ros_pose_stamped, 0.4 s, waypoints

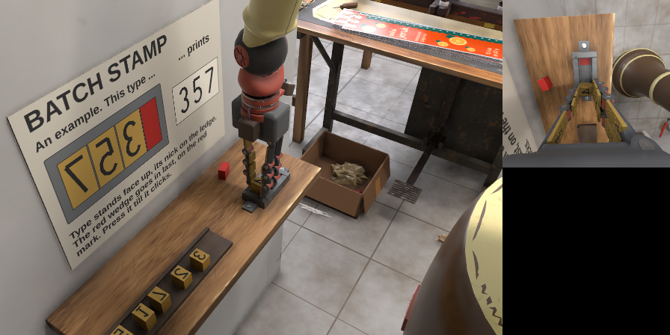R 538 -191 848, -1 0 -100, -100 4 1, 28. Camera 206 385 1476, 39 -63 -67, -85 -52 0
pose: {position: {x: 0.5376, y: -0.1905, z: 0.8483}, orientation: {x: 0.694, y: -0.720, z: -0.001, w: 0.004}}
gripper: {position: 0.0275}

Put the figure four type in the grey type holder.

pose: {position: {x: 0.5376, y: -0.1890, z: 0.8415}, orientation: {x: 0.694, y: -0.720, z: 0.001, w: 0.002}}
gripper: {position: 0.0218}
